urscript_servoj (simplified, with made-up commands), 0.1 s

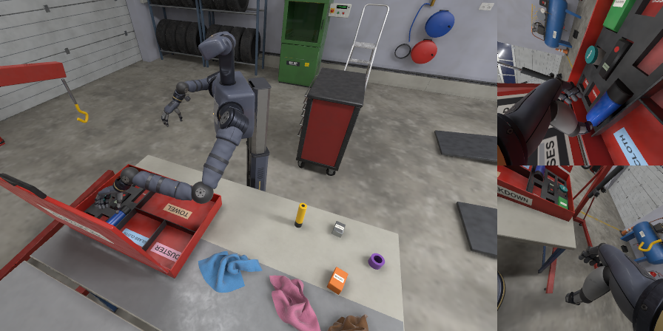R joints -20 66 16 144 59 -70 22, 365 -280 183, 0 0 -100, 92 39 0, 79, tips 15 -1 124, 21 94 126, 4 94 125, -13 95 122, -27 93 108. L joints 40 37 -35 86 32 -59 -22, 674 295 114, 33 40 -85, -77 64 1, 56, tips 15 -11 125, 21 -83 126, 4 -83 125, -13 -83 122, -28 -86 109. Torso joints 754. Base. Camera 238 1092 982, -19 -71 -67, -97 26 1
right: servoj([-0.3562, 1.1586, 0.2815, 2.5054, 1.0263, -1.2154, 0.3783])
right: rq_move(44)
right: set_thumb([0.015, -0.001, 0.124])
right: set_index([0.021, 0.094, 0.126])
right: set_middle([0.004, 0.094, 0.125])
right: set_ring([-0.013, 0.095, 0.122])
right: set_little([-0.027, 0.093, 0.108])
left: servoj([0.6902, 0.6395, -0.6162, 1.5095, 0.5569, -1.0260, -0.3811])
left: rq_move(105)
left: set_thumb([0.015, -0.011, 0.125])
left: set_index([0.021, -0.083, 0.126])
left: set_middle([0.004, -0.083, 0.125])
left: set_ring([-0.013, -0.083, 0.122])
left: set_little([-0.028, -0.086, 0.109])
set_torso([0.754])
set_base([0.000, 0.000, 0.0000])

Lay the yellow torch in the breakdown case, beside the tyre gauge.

right: servoj([-0.3562, 1.1587, 0.2817, 2.5067, 1.0256, -1.2161, 0.3795])
right: set_thumb([0.015, 0.000, 0.124])
right: set_little([-0.028, 0.096, 0.107])
left: servoj([0.6289, 0.7143, -0.5875, 1.7039, 0.5170, -1.1041, -0.2984])
left: rq_move(88)
left: set_thumb([0.015, -0.008, 0.125])
left: set_index([0.021, -0.086, 0.126])
left: set_middle([0.004, -0.086, 0.125])
left: set_ring([-0.013, -0.086, 0.122])
left: set_little([-0.027, -0.088, 0.109])
set_base([0.000, 0.000, -0.0001])
